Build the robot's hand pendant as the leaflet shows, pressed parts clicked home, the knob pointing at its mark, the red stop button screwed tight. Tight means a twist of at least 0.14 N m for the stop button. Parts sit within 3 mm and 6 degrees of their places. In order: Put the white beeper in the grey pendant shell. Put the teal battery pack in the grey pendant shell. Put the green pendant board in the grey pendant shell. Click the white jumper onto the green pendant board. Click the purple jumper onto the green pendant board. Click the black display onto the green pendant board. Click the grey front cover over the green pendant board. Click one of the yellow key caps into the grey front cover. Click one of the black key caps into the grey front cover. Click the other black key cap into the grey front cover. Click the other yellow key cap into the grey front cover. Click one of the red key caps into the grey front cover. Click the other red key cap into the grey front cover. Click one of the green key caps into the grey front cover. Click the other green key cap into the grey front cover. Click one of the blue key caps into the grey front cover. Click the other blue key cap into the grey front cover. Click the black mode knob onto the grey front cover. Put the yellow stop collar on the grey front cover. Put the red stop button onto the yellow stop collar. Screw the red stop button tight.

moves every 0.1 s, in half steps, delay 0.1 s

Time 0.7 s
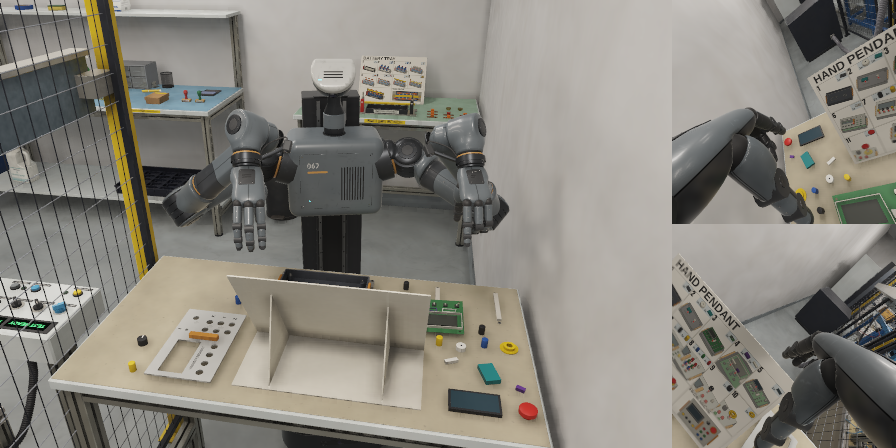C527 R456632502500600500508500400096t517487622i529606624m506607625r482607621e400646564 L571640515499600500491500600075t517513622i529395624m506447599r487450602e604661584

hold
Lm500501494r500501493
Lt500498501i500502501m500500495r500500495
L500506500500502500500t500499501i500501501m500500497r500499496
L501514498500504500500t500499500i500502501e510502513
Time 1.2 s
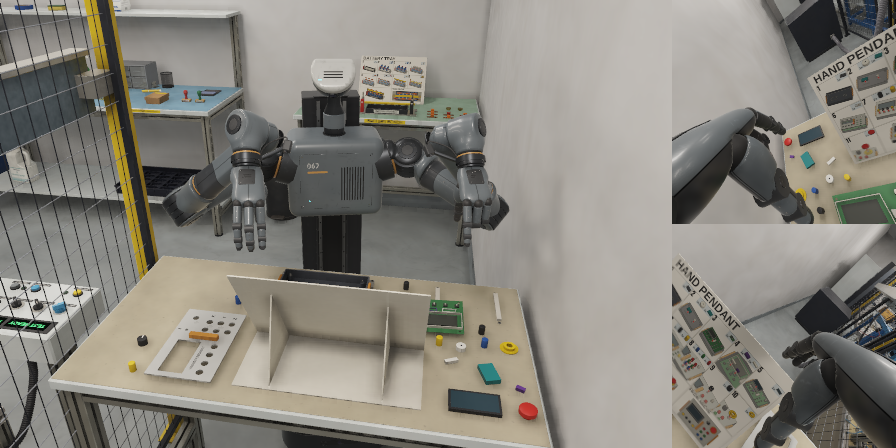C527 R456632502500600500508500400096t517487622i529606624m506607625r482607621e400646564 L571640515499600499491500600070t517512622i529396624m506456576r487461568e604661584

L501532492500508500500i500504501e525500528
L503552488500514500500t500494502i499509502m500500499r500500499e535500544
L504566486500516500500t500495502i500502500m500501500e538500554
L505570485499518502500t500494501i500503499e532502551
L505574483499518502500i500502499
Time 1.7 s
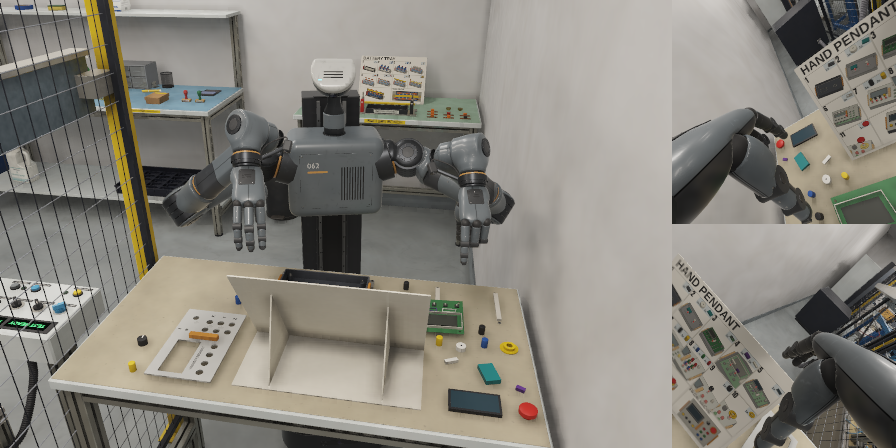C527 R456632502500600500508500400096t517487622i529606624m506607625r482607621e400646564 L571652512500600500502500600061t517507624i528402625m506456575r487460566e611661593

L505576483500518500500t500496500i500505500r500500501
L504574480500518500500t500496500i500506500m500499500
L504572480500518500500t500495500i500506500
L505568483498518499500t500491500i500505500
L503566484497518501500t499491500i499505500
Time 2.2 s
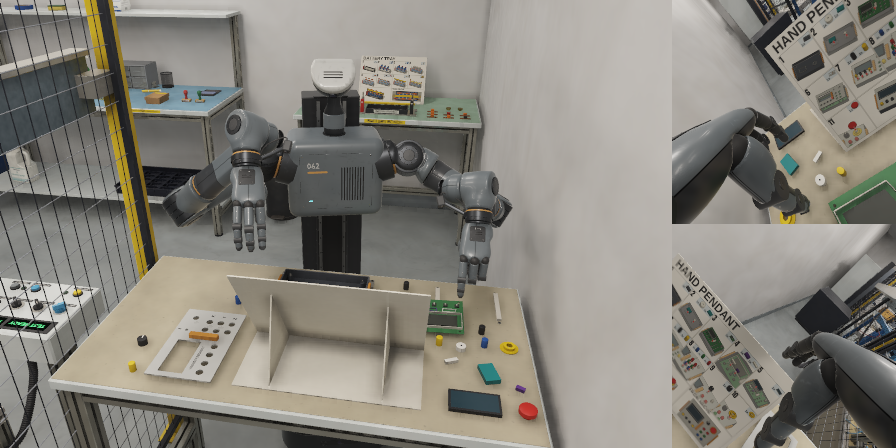C527 R456632502500600500508500400096t517487622i529606624m506607625r482607621e400646564 L572672507500600500520500598050t517499624i527410625m506456575r487460567e612667601

L503564484499518502500t499491500i499505500
L504560486500516500500t500497500i500505500
L502546490500512500500t500498500i499505500
L502530495500506500500t500499500
L501514498500504500500i500503500
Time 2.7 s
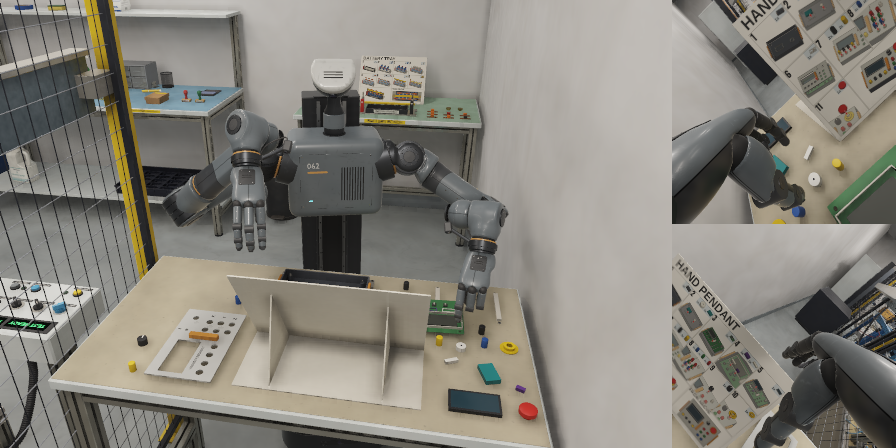C527 R456632502500600500508500400096t517487622i529606624m506607625r482607621e400646564 L573687503499600500533500594037t517491624i527418625m506456575r487460567e611673604

Lt500499500
Lt500498500
Lt500499500i500503500
Lt500501500i500501500
L500504500t500500499i500501500
L501512498t500495499i499505499m500500499r500500499
L503526499t500498500i500501500m500501500
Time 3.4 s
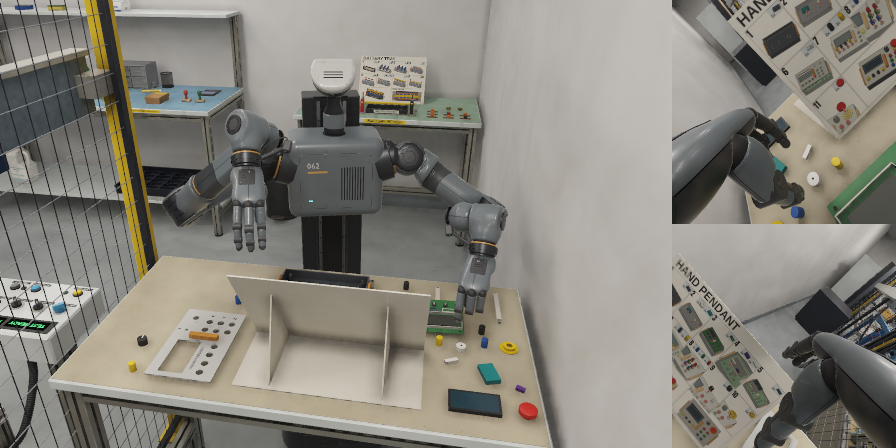C527 R456632502500600500508500400096t517487622i529606624m506607625r482607621e400646564 L573689503499600500535500594034t517489624i526421625m506456575r487460567e611673604

L503538497t500496500i500503500
L503546497t501488499i499511499m500500498r500500498
L501548498t500498500i500501500m500499500r500500501
L501548498t500497500i500502500r500500501
L502552496t499502501i500496501m500500501
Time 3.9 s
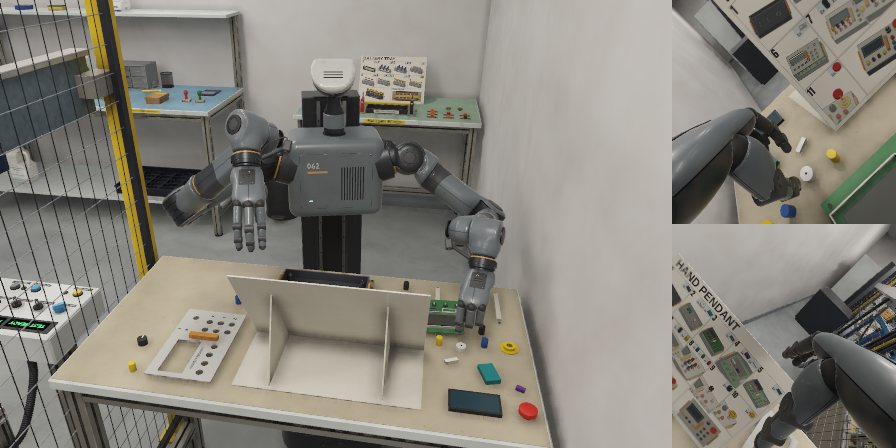C527 R456632502500600500508500400096t517487622i529606624m506607625r482607621e400646564 L574699502499600500535500594020t517480623i526430624m506456574r487460566e610677606

L503550497
L503544499
L500534500
L497520501
L499510502
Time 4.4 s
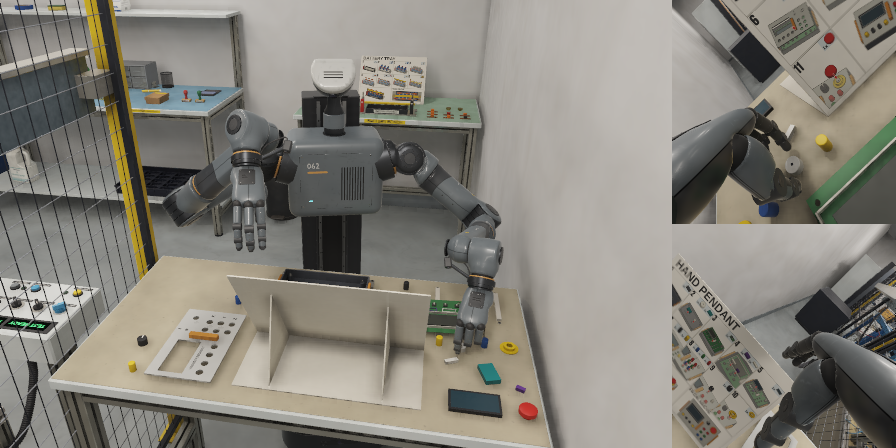C527 R456632502500600500508500400096t517487622i529606624m506607625r482607621e400646564 L574711501499600500534500594024t516482624i526427625m506456575r487460567e608681609

hold
hold
Lt500497500i500501500
L500500500t500493500i499506500
Lt500493500
Lt500494500i499506500
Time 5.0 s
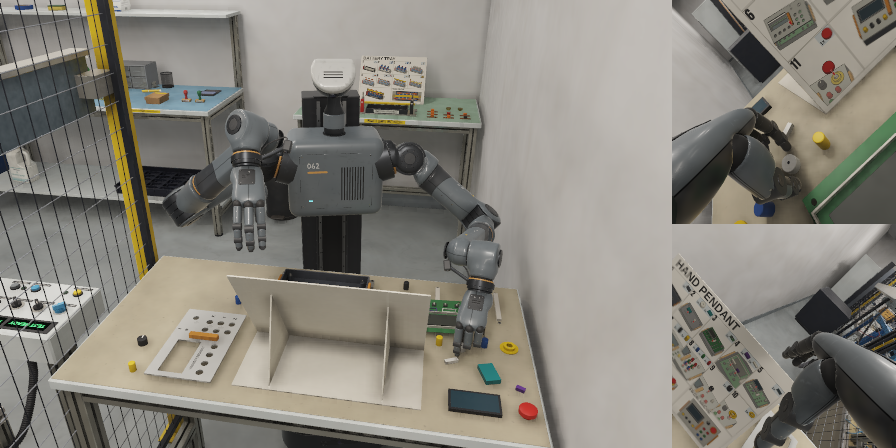C527 R456632502500600500508500400096t517487622i529606624m506607625r482607621e400646564 L574712502499600500534500594020t517479624i526428625m506456575r487460567e608681609

Lt500495500i499506500
Lt500495500i499506500
Lt500495500i499507500
Lt501496499i500505499
Lt501490497i499510496m500500498r500500498
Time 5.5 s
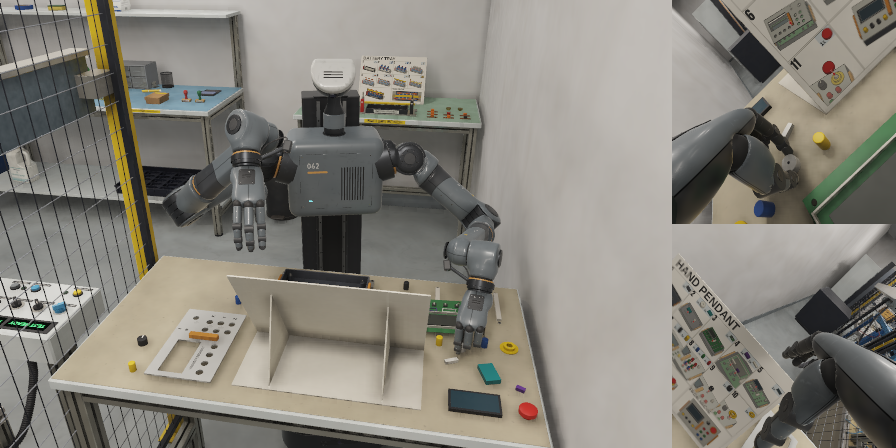C527 R456632502500600500508500400096t517487622i529606624m506607625r482607621e400646564 L574712501499600500534500594009t516472624i525436626m506456575r487460567e608681609

Lt502484495i499515494m500500497r500500497
Lt503483495i499515494m500500497r500500497
Lt504483495i499516494m500500497r500500497
Lm500500497r500500497
Lm500500497r500500497
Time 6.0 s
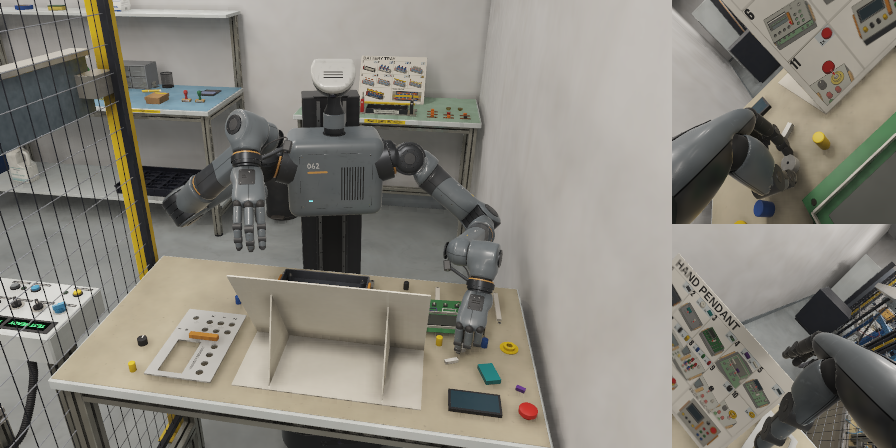C527 R456632502500600500508500400096t517487622i529606624m506607625r482607621e400646564 L574712502499600500534500594007t515470623i525438625m506456571r487460563e608681609

Lm500500497r500500497
hold
L500492500m500500497r500499497
L500482500
L500466500m500500497
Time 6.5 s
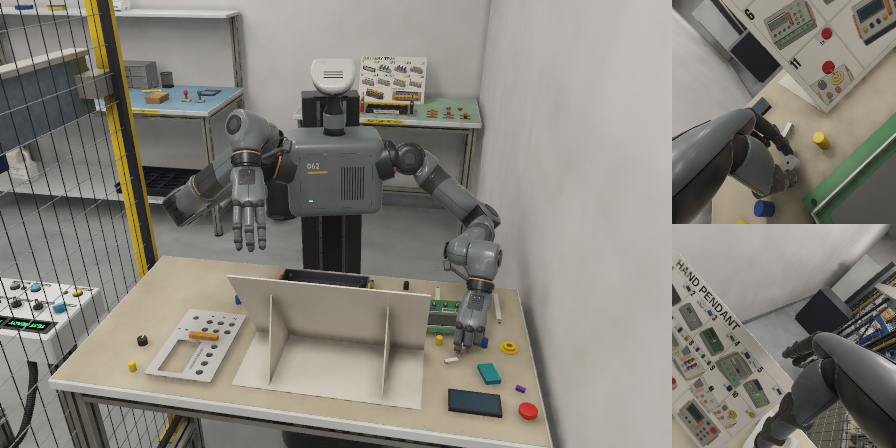C527 R456632502500600500508500400096t517487622i529606624m506607625r482607621e400646564 L574712502499600500534500594007t515470623i525438625m506456567r487459559e608681609

L500450500m500499498r500499499
L494442508500502500500
L484446517500504500500
L471460531500510500500
L460474546500516500500
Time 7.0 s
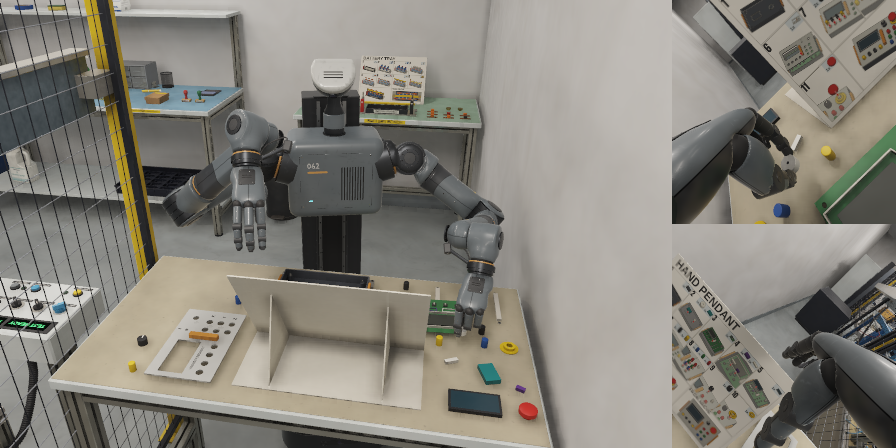C527 R456632502500600500508500400096t517487622i529606624m506607625r482607621e400646564 L573700503499600500536500593007t515470623i525438625m506455564r487458557e610677607

L453482552500520500500
L450486554500520500500
L451488553502520501500
L453486553502520501500t506484495r500499500
L452486555502520501500
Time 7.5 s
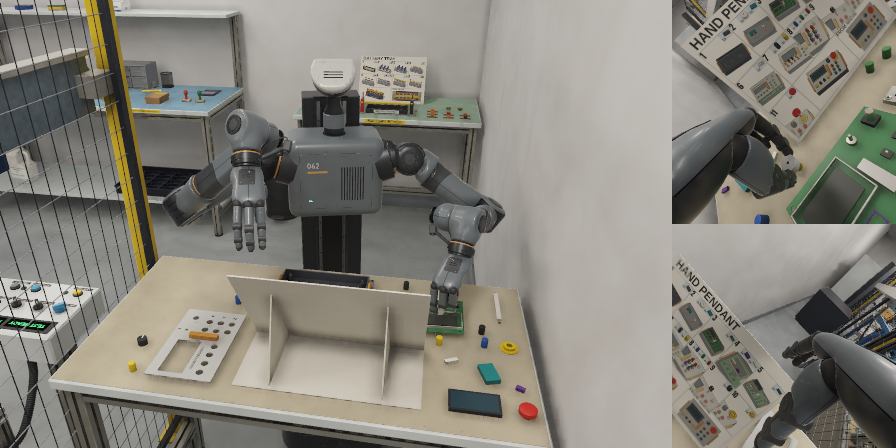C527 R456632502500600500508500400096t517487622i529606624m506607625r482607621e400646564 L560694517499600500551501586007t515470623i525438625m506455564r487458557e612677612

L447488556500520500500
L444492552500518500500
L441496546502516501500
L437500538502514501500
L434502532502512501500
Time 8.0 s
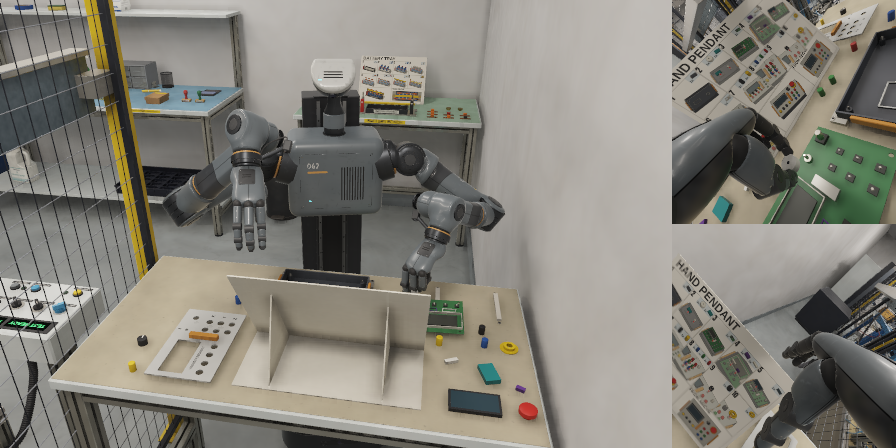C527 R456632502500600500508500400096t517487622i529606624m506607625r482607621e400646564 L545692531500600500565500576008t516471623i525438625m506455564r486457557e612678615

L430502530500512500500
L428500530500512500500
L428498530499512502500
L428498530499512502500
L428498530502512501500
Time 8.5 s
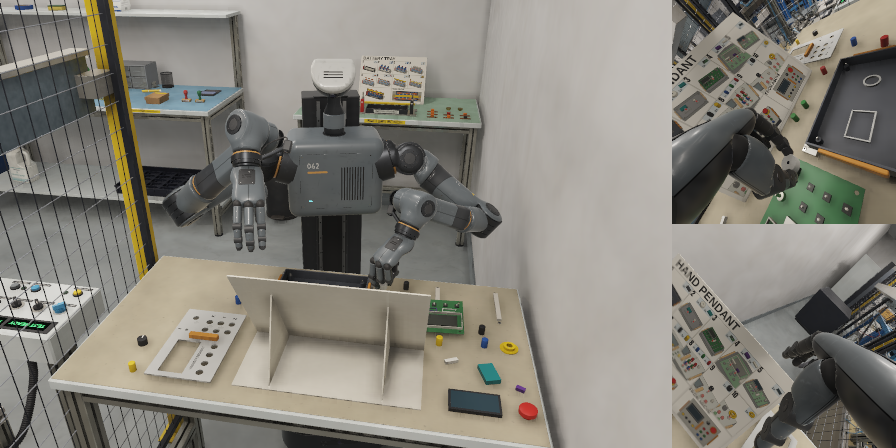C527 R456632502500600500508500400096t517487622i529606624m506607625r482607621e400646564 L526692539500600500573500568008t516470623i525438625m506455564r486457557e608680608

L427498531502512501500e462520462
L428500530500512500500e454526465
L429500528499514502500
L430500530499514502500
L432500531500512500500
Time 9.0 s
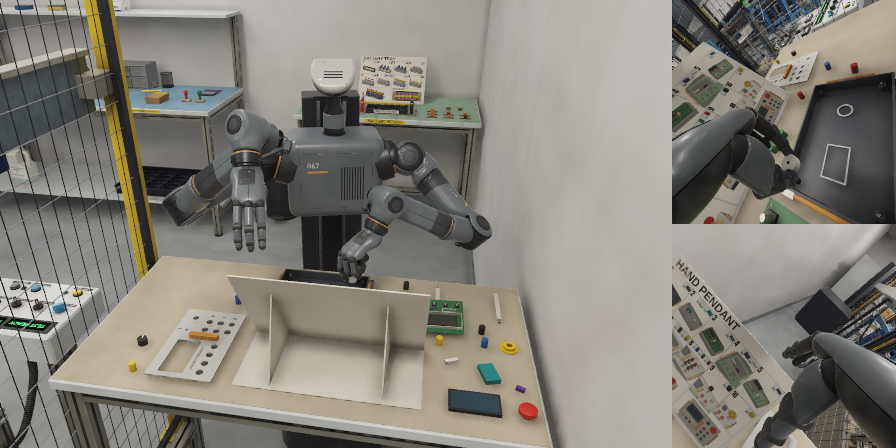C527 R456632502500600500508500400096t517487622i529606624m506607625r482607621e400646564 L506692547499600500581500559008t516470623i525438625m506455564r486457557e598685597

L430498530500512500500
L429498528500512500500
L429498528499512502500
L430500526499512502500
L436508527500512500500
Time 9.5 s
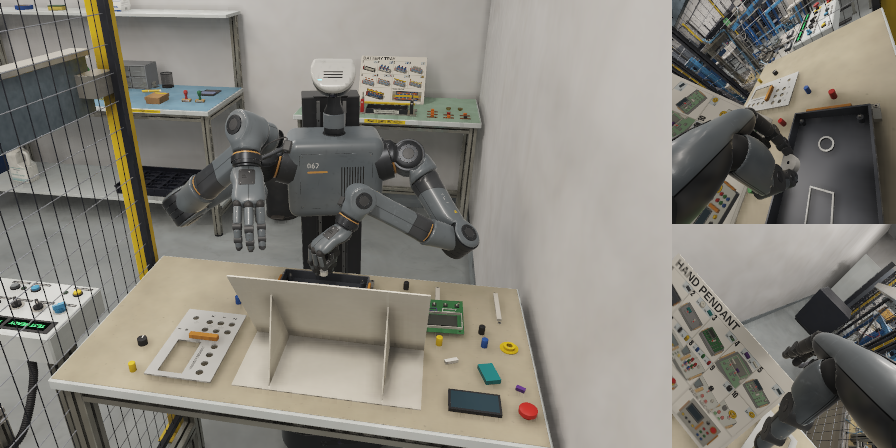C527 R456632502500600500508500400096t517487622i529606624m506607625r482607621e400646564 L487692555500600500587500549008t516470623i525438625m506455564r486457557e586686586

L446520524500510500500
L463534519501508503500
L481542509
L491538505
L497526503
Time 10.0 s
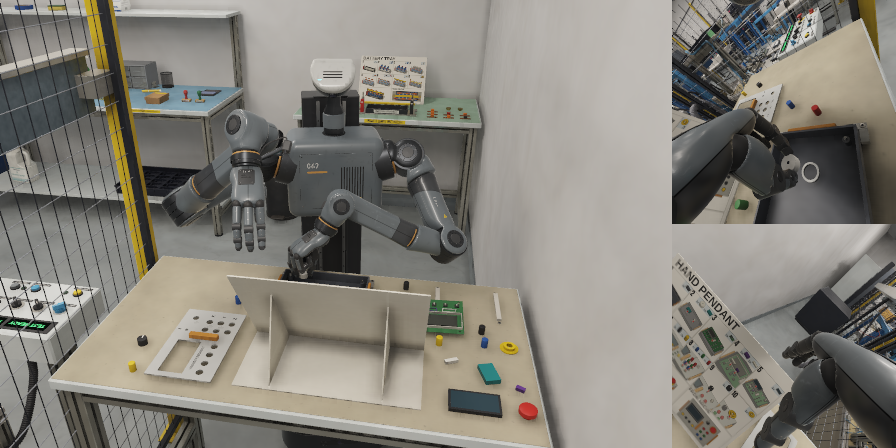C527 R456632502500600500508500400096t517487622i529606624m506607625r482607621e400646564 L474698560499600501591500542008t517470623i525438625m506455564r486457557e578688584

L500514500
hold
hold
hold
L499502502
L501508503
